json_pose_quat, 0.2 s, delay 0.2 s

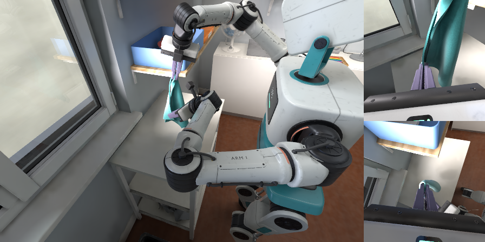R 523 -67 1186, 29 -28 -92, -95 -19 -24, 4. L 529 -13 1010, 73 -25 -63, -33 -95 0, 3. Base. Camera 254 578 1545, 27 -70 -66, -94 -34 -2
{"right": {"position": [0.523, -0.067, 1.186], "rotation": [0.011, 0.742, -0.638, 0.204], "gripper": 0.004}, "left": {"position": [0.529, -0.013, 1.010], "rotation": [0.071, 0.891, -0.150, 0.422], "gripper": 0.003}, "base": [0.000, 0.000, 0.000]}

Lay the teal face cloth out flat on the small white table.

{"right": {"position": [0.526, -0.067, 1.186], "rotation": [0.023, 0.820, -0.529, 0.218], "gripper": 0.000}, "left": {"position": [0.529, 0.007, 1.017], "rotation": [0.087, 0.885, -0.185, 0.419], "gripper": 0.000}}
